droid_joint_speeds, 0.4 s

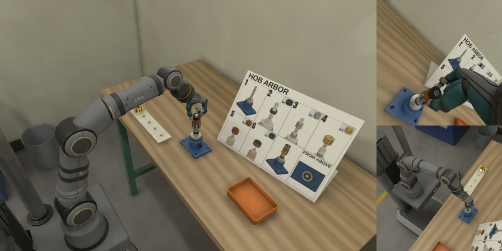R joints -6 7 -4 75 -7 61 14, 536 17 160, 0 1 -100, 99 -16 0, 18, tips 13 18 105, 13 60 105, 5 36 62. Torso joints 349. Base. Camera 60 -607 781, 44 62 -65, 82 -57 1

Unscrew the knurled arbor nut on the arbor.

[0.00, 0.00, 0.00, 0.00, 0.00, 0.00, 0.00, 1.00, 0.002, 0.029, -0.010, 0.005, -0.031, -0.010, 0.000, 0.000, -0.006, 0.000, 0.000, 0.000, 0.000]
